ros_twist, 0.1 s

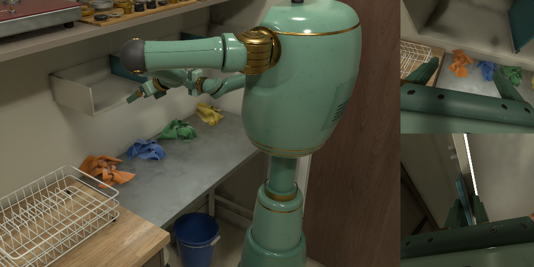R 591 -103 1283, 100 0 0, 0 0 -100, 25. L 506 210 1329, 82 0 -57, 0 -100 0, 110. Base. Camera -524 1175 1919, 54 -69 -48, -79 -61 -1

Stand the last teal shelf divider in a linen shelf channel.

right_twist: {linear: {x: 0.000, y: 0.000, z: 0.000}, angular: {x: 0.00, y: 0.00, z: 0.00}}
right_gripper: {position: 0.025}
left_twist: {linear: {x: 0.000, y: 0.000, z: 0.000}, angular: {x: 0.00, y: 0.00, z: 0.00}}
left_gripper: {position: 0.110}
cmd_vel: {linear: {x: 0.000, y: 0.000}, angular: {z: 0.00}}
